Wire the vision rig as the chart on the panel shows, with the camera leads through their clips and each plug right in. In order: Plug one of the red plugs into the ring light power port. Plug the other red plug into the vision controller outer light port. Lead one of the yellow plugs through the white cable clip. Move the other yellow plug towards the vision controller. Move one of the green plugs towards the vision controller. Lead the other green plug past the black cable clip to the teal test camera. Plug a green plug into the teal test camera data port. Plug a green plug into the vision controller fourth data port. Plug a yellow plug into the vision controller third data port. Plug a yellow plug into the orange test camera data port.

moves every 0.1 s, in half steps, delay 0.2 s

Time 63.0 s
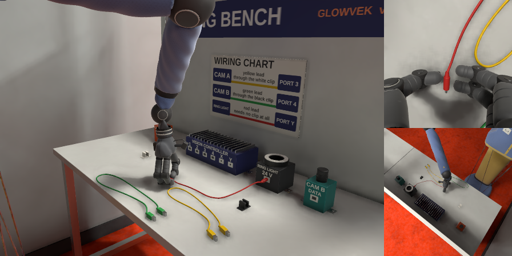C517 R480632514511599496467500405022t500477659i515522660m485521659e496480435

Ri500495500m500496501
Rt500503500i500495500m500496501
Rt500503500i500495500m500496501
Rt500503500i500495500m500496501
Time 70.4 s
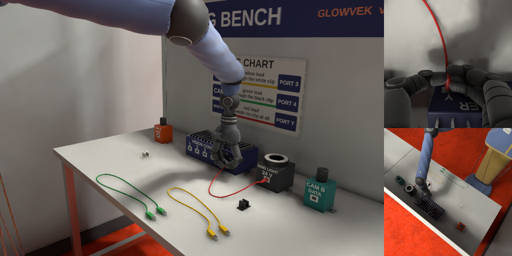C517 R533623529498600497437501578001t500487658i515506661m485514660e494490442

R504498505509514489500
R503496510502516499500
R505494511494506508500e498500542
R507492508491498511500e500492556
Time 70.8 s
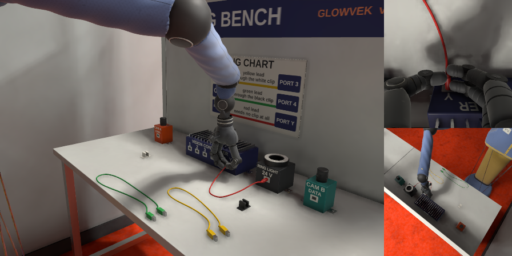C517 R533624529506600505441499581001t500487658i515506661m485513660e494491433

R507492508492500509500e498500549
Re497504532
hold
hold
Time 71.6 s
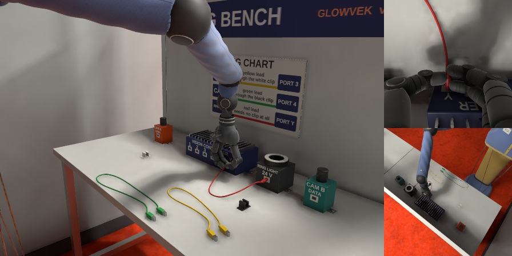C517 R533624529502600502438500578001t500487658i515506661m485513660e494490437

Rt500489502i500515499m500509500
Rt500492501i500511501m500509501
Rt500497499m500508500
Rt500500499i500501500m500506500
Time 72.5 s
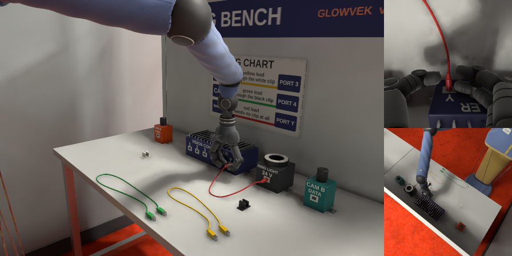C517 R533624529501600501439500579024t500477658i515522660m485523660e494490437

R475474478498504501500m500501500
R465470460498508501500m500498500
R464474440498520501500m500497500
R468480420501534502500
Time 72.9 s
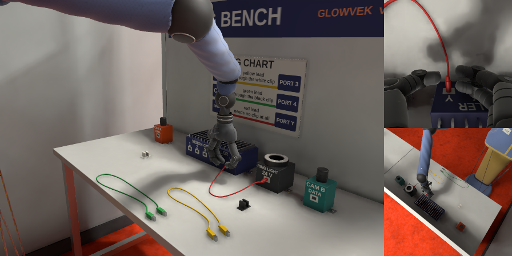C517 R529620524501600500442500581025t500477658i515522660m485525660e495488430

R476490405501550502500m500498499
R487494398501562502500e490504409
R490498395499566502500m500499500e486502410
R494498393499566502500e484498411
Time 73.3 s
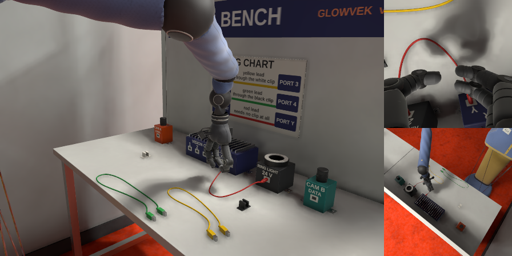C517 R524617502501600500479500598023t500477658i515522660m485522660e494487409

R493498392501566502500
R493498390501568502500
R491500390498568501500
R492502394498568501500
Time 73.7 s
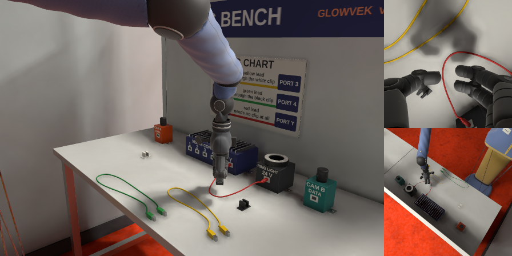C517 R523617481500600500523500597023t500477658i515522660m485522660e489486388

R494506393500566500500
R495506391500566500500
R491506392500566500500e465486423
R492506394500566500500e467480430
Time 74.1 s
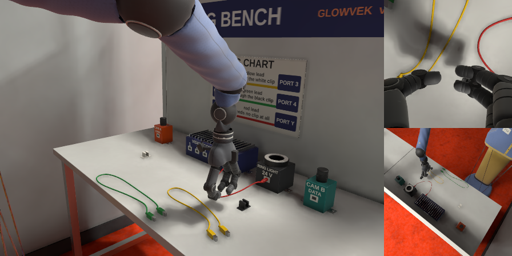C517 R522619458500600500568500574023t500477658i515522660m485522660e482485369

R494504400500564500500
R494504408500558500500
R494504429500542500500
R495502454500528500500
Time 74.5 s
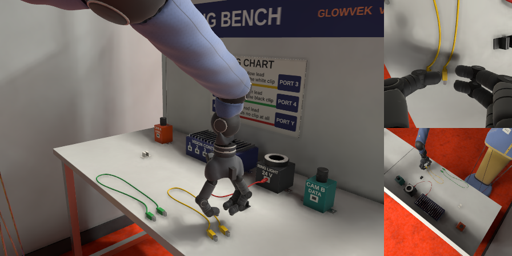C517 R521621436500600500594500534023t500477658i515522660m485522660e474481354

R496498478500516500500
R498496494
hold
hold
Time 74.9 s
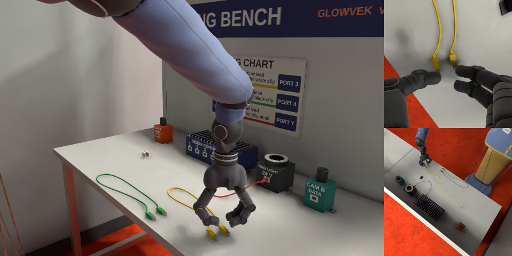C517 R521621430500600500598500521023t500477658i515522660m485522660e472480350

R498502507500492500500
R498508515500482500500
R499518525500472500500
R501524533500466500500
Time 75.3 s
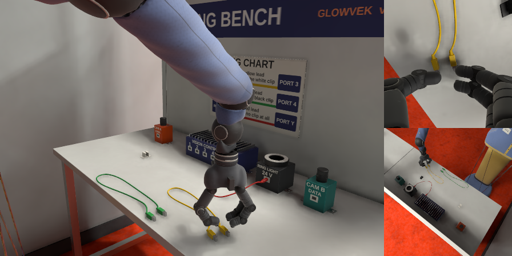C517 R521623431500600500596500527023t500477658i515522660m485522660e473481351

R501526531500466500500
R502524527499472498500
R503518518499484498500
R505512511500494500500
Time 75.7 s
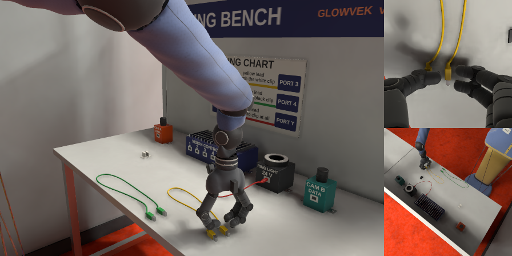C517 R522629437500600500587501549023t500477658i515522660m485522660e476485358

R510508505502498499500
R513508509
R514510511
R514514511t500502501
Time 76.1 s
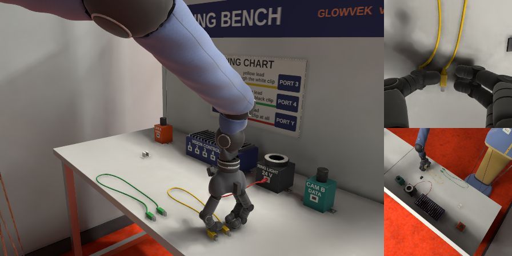C517 R525630440499600500586501552024t500475658i515522660m485522660e477487361

R508514506t500502501
R502510501
hold
Ri500501501
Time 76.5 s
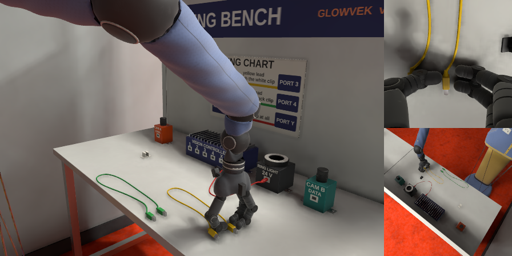C517 R527633441499600500586501552021t500478658i515521659m485521659e478488363

hold
Rt500499501
hold
R498502499t500498501
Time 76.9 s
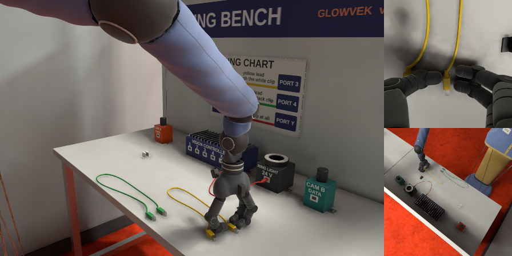C517 R527633441500600500586500552021t500478658i515521660m485521660e478488363

Rm500501501
R496504499
Rt500498501
hold
Rt500497502
Rt500502501i500497501m500497501
R498502499t500504501i500496501m500496501
R498500501i500496501
Rt500504500i500495500m500495500
R496500499t500503500i500495500m500495500
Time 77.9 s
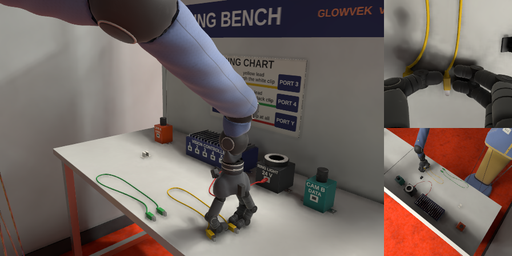C517 R527633441500600500586500552015t500481658i515518660m485518660e478488363

Rt500503500i500495500m500495500
Rt500498500i500495500m500501500
Ri500495500
Ri500495500
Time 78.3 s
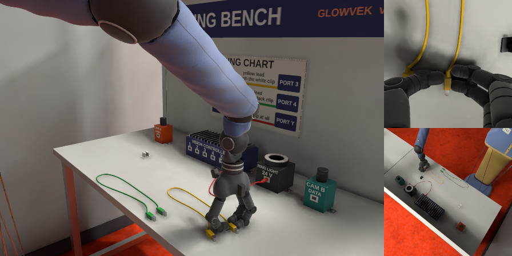C517 R527632441500600500586500552010t500482658i515514660m485515660e478488363

Ri500495500
Ri500495500
R498496499i500495500
R498494499i500495500
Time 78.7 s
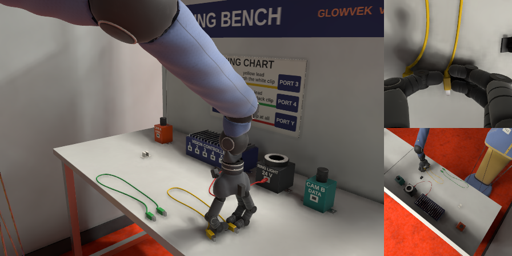C517 R527633441500600501586500552011t500480658i515510660m485516660e478488363

R498486499i500495500
R496478499t500502500i500499499e502490501
R496468499t500509497i500494496m500494498
R496464501t500515493i500489493m500489495
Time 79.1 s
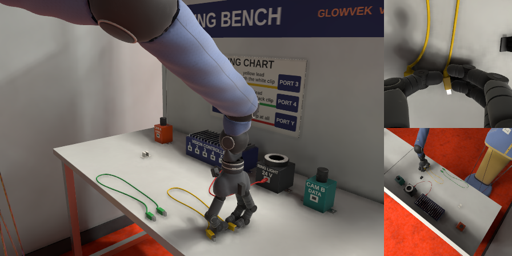C517 R527631441500600500586500551010t500480659i515507661m485517660e478487362

R498474501t500518489i500485490m500485492
Rt500518489
Rt500517490i500485490m500486493
hold
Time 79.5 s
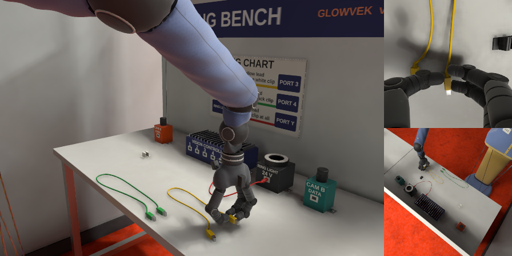C517 R527626441500600500586500551006t500483658i515507660m485515659e478485361

R498496501498498501500t500517490
R499492498498486501500i500484490
R505488496500470500500
R510484491500450500500
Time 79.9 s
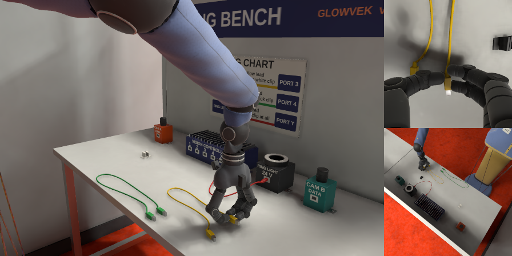C517 R527626441500600500583501555006t500483658i515507661m485515659e478485361

R516480489500432500500
R519476488500420500500
R522474489500414500500e506482505
R522476491500412500500
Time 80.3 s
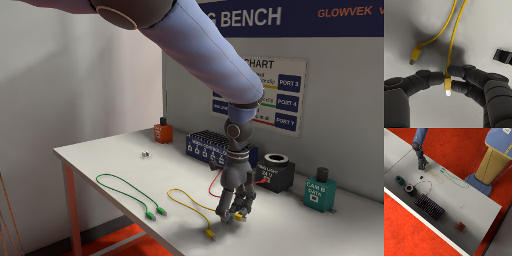C517 R531622439500600500549501587006t500483658i515507661m485515659e478483360

R524478495500412500500
R521486500500412500500
R521490506499412498500
R520494513499410498500e514494525
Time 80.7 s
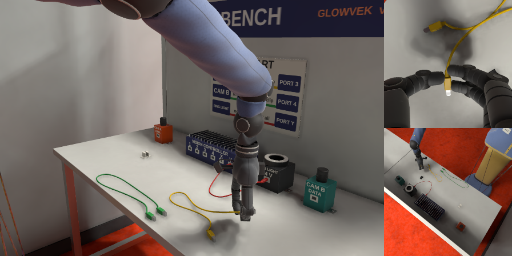C517 R537619438499600500477500597006t500483658i515507661m485515659e479480362

R519496515500412500500
R513496523500418500500
R502496529499424498500
R480496547499438498500
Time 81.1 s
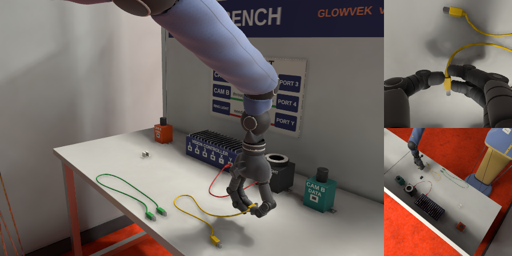C517 R541619441499600500428500569006t500483658i515507661m485515659e482479366

R460496564499452498500
R444496579500464500500e518504541
R434496588500470500500e520504546
R431496591500472500500e518510549
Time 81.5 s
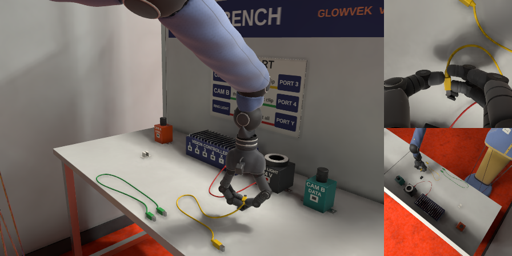C517 R534619454500600500407500537006t500483658i515507661m485515659e485479373

R430498589500472500500e520510555
R432498589500474500500
R432496589501474502500
R430496589501472502500
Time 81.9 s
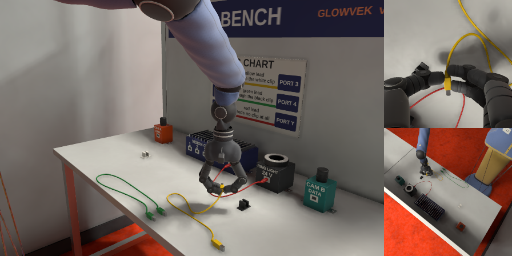C517 R520619473501600500401501517006t500483658i515507661m485515659e489480383

R430498589501472502500
R430498589501472502500e517510572
R430498589502472501500e515508573
R433496590505474503500
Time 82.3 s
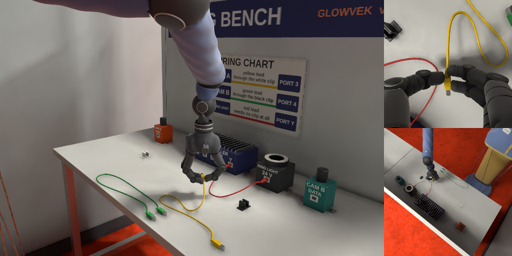C517 R503619495499600500400499493006t500483658i515507661m485515659e492483397

R432498587509474508500
R431500585515474510500
R433502584520474513500
R433500584523474514500e500520529
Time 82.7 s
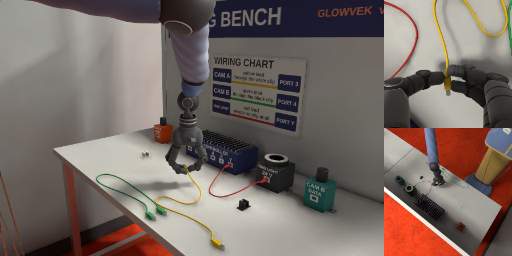C517 R491619512495600506403496476006t500483658i515507661m485515659e494486409

R433500586523474514500e500518529
R433502586524474512500e498526528
R433502584526474511500e496530522
R433502586528476511500e495534524
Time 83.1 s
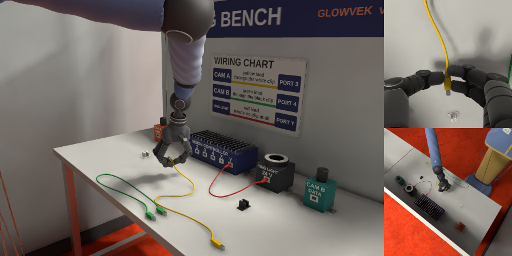C517 R476620531483597519411493456006t500483658i515507661m485515659e494490416

R433502586528476511500e494532523
R433502584528476511500
R433502584530478510500
R439504582532480511500
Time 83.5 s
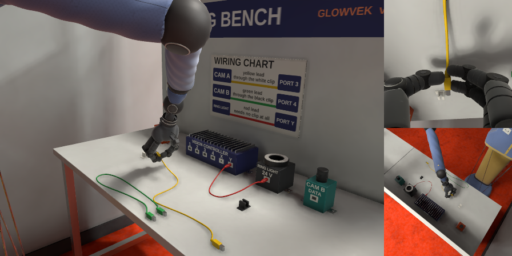C517 R462621550471590532421496439006t500483658i515507661m485515659e493496424

R444504581537484514500
R456508571542490521500
R469510559541494528500
R483510542536498525500e478558490
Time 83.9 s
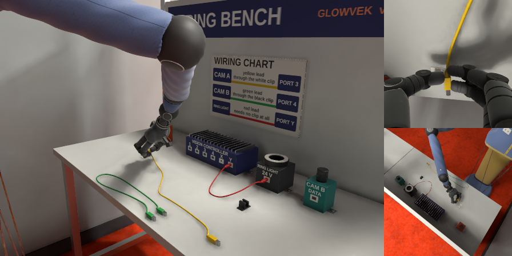C517 R449622568456576549429504430006t500483658i515507661m485515659e490508427

R493506527528502519500e483544490
R497502511516502512500e487532491
hold
hold
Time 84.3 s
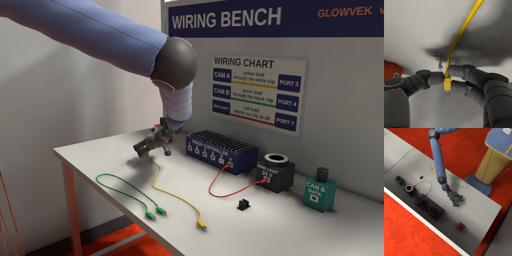C517 R446623575446558561429507430006t500483658i515507661m485515659e486517426

R500498500
hold
hold
R500498500
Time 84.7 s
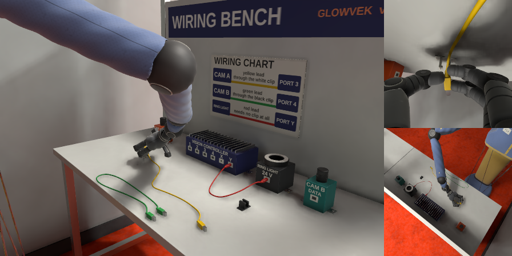C517 R447623575446557561429508430006t500483658i515507661m485515659e486517425

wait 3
R497496503
R495496506
R493496510
R489498512
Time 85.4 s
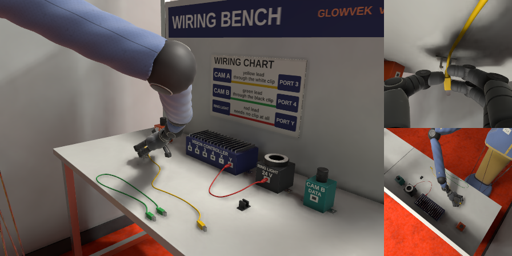C517 R447623575446557562429508430006t500483658i515507661m485515659e486517426

R486498515
R482496518
R476496526499500498500
R471500529497500497500
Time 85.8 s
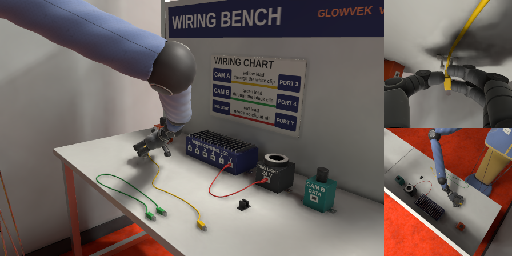C517 R446623577446558562429508430005t500483658i515507659m485515659e486518427

R465502537492500494500
R458504543488500489500i500486496m500486493
R452512549478500481500
R467518530467500472500
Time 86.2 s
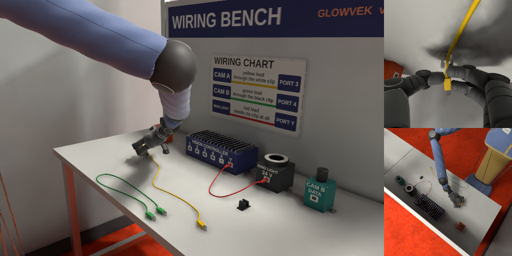C517 R443623581449563559429507430005t500483658i515506658m485515659e486517435

R474518524458500464500
R480516518452500458500e492442650
R482514516452498458500e478442667
R484512515455498461500e463452665
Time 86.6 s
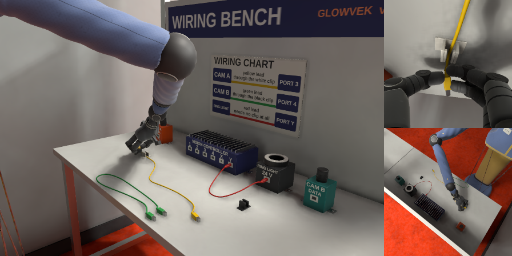C517 R436628588465585540430504429005t500483659i515506659m485515659e486509460

R486508510466500468500e460466635
R492504507474500476500
Rt500518489i500485492m500486493
R498498501
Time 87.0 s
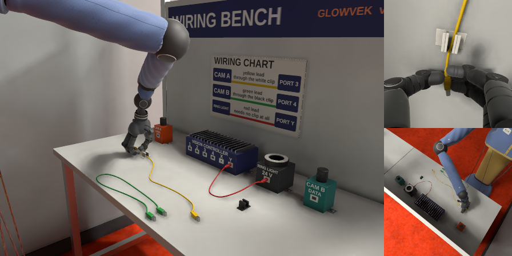C517 R435631589487598515431502428005t500483659i515506659m485515660e479501486

R498498499497500497500
R496496501
hold
hold
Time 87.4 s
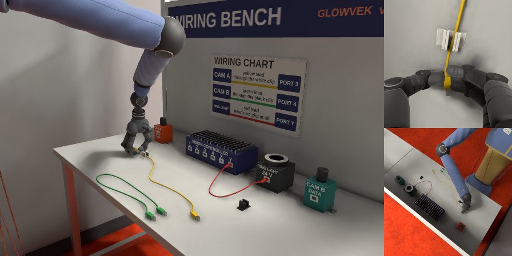C517 R435631589491599510431501427005t500483659i515506659m485514660e478500489

hold
hold
hold
R496498499
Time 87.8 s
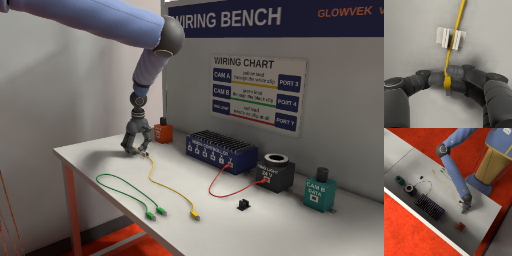C517 R434631590491599510431501427005t500483659i515506659m485514660e478500489

hold
hold
R498496501
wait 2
R501498502498510499500
R501498504493524496500
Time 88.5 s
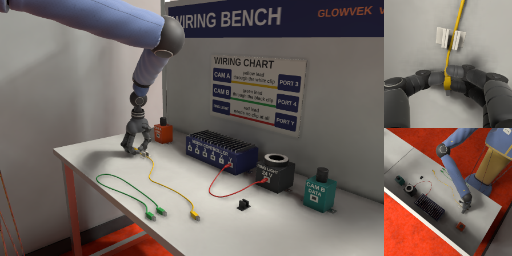C517 R434631590491599510431501427005t500483659i515506659m485514660e478500489

R500498508488540493500
R500498513485554492500
R491498519488564493500
R484500523490570495500
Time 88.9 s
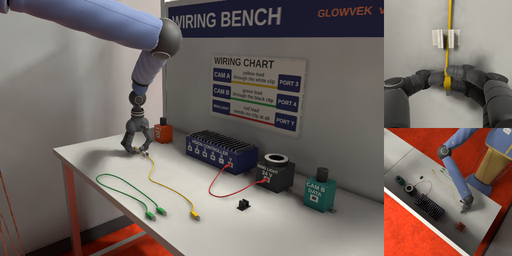C517 R435631591497600504414499449005t500483659i515506660m485514660e474502495

R480502525493564496500
R481502522497552497500
R486504515499536498500
R492504509500520500500
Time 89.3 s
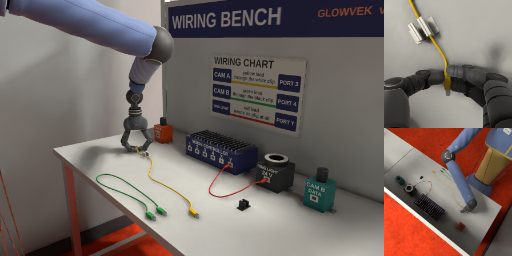C517 R432632596500600500400500494005t500483659i515506660m485514660e468508501

R493504504500508500500
R495504504
hold
hold
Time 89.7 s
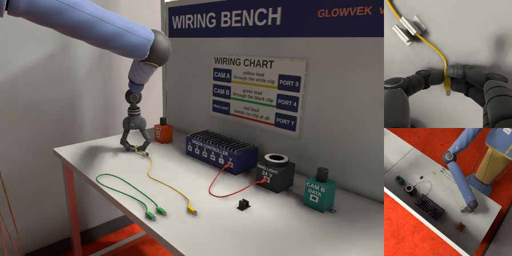C517 R432632597500600500400500503005t500483658i515506659m485514660e467509502

hold
R496502499t500517490i500487493m500487493
R496500499t500508495i500499497m500495496
Rt500496500i500513500m500506499
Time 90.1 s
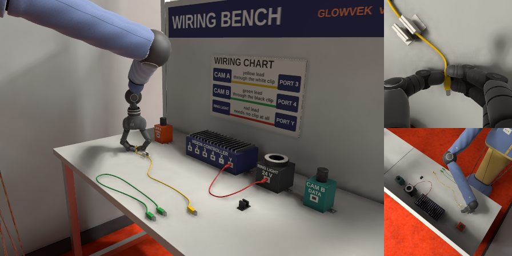C517 R432632597500600500400500503005t500483658i515506659m485514660e467509502

R496498501t500490502i500513500m500510500
Rt500489502i500517501m500510500
Rt500493500i500511501m500507501
Ri500506501m500502501
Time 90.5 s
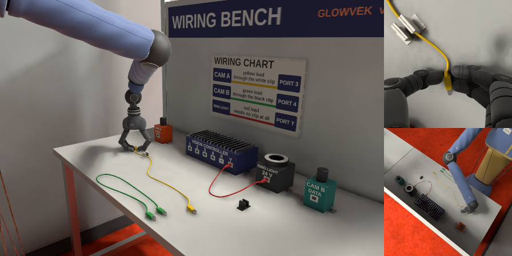C517 R432632597500600500400500503023t500476659i515519659m485523660e467509502

R498494499
R498484499t500501500m500499500e504486505
R498472501e509466508
R499456502e512446513
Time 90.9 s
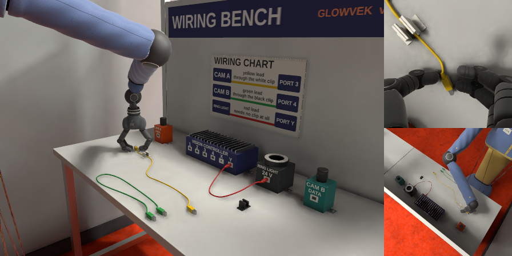C517 R431631597500600500400500503030t500473658i515525660m485525660e468508502

R496450501e511452509
R496464501e506474505
hold
hold
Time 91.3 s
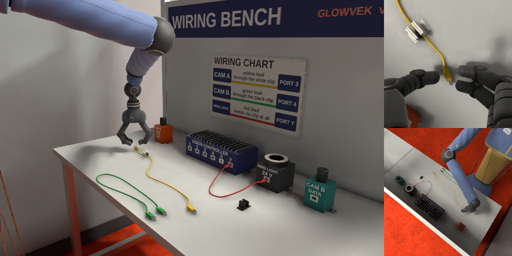C517 R431622597500600500400500503029t500474659i515525660m485525660e470499504

hold
R504496486500508500500t500503500i500497500m500497500
R513494467500516500500t500504498i500496498m500496498
R527490442500528500500t500502500i500497500m500497500e533478457
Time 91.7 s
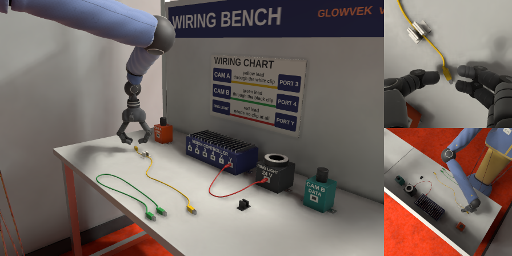C517 R432622596500600500400500505028t500475659i515525660m485524660e471499503

R534488425500538500500t500504498i500496498m500496498e543466442
R541484413500546500500t500500501i500500501m500500501
R545486406500548500500t500503499i500497499m500497499
R547486403500550500500t500498501i500501501m500501501
